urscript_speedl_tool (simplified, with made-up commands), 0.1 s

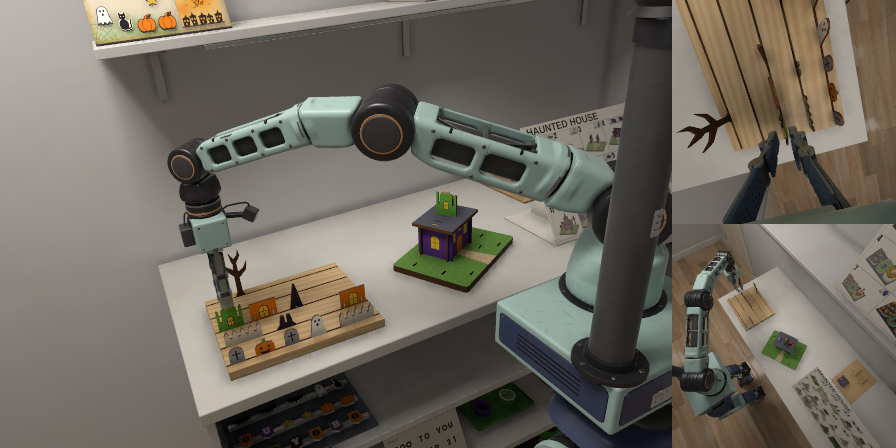R -277 546 845, -1 100 0, 39 1 -92, 20. Base. Camera 650, -4 44 90, 100 10 0

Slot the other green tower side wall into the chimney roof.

speedl(in_tool([0.000, -0.002, 0.089, 0.00, 0.00, 0.00]), a=5)
rq_move(218)
set_base([0.000, 0.000, 0.00])
